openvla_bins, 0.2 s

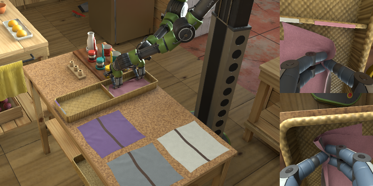R -11 -97 1997, -3 81 58, 59 49 -65, 0, tips 0 -5 142, 12 6 144, -12 7 145. L -145 -43 1921, -12 74 66, -56 -60 57, 0, tips 0 4 141, 12 -7 144, -12 -7 144. Base. Camera 1183, 3 -79 -61

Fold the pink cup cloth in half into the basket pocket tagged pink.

127 127 131 128 128 128 0 128 128 128 128 128 128 128 128 128 127 127 130 128 128 128 1 128 128 128 128 128 128 128 128 128 128 128 128
